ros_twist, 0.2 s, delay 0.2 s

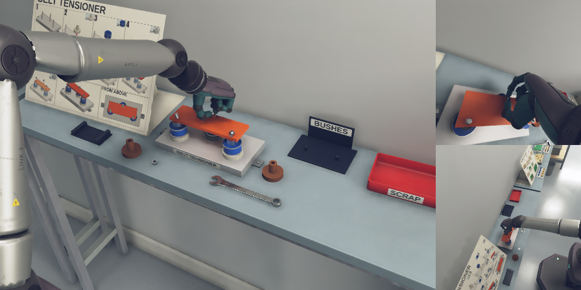R 662 2 957, -1 2 -100, 93 -36 -2, 1, tips 18 34 105, 21 58 108, 7 44 64, -9 41 57, -21 40 52. Base. Camera -100 -523 1641, 64 43 -64, 52 -85 -6

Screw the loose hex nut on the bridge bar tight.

twist: {linear: {x: -0.002, y: 0.003, z: 0.000}, angular: {x: 0.00, y: -0.01, z: -1.76}}
gripper: {position: 0.000}
thumb: {thumb_x: 0.000, thumb_y: 0.000, thumb_z: 0.000}
index: {index_x: 0.000, index_y: 0.000, index_z: 0.000}
middle: {middle_x: 0.000, middle_y: 0.000, middle_z: 0.000}
ring: {ring_x: 0.000, ring_y: 0.000, ring_z: 0.000}
little: {little_x: -0.002, little_y: 0.005, little_z: -0.005}
cmd_vel: {linear: {x: 0.000, y: 0.000}, angular: {z: 0.00}}
